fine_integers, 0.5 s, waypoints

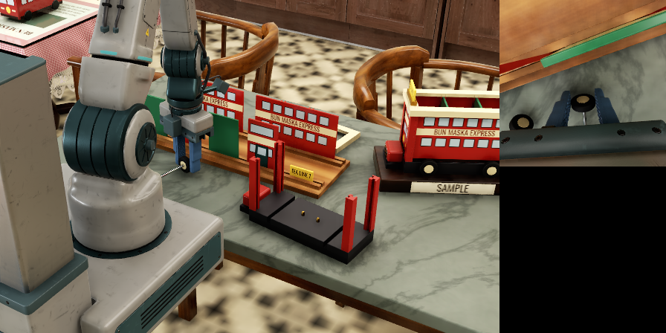R 379 92 24, 0 0 -100, -26 -96 0, 35. Base. Camera -647 -651 774, 74 43 -52, 51 -86 1
37906,9228,2385,-31106,4151,48,3452,0,0,0

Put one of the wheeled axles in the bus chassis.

36797,9579,2095,-31130,4177,193,4892,2,0,-2
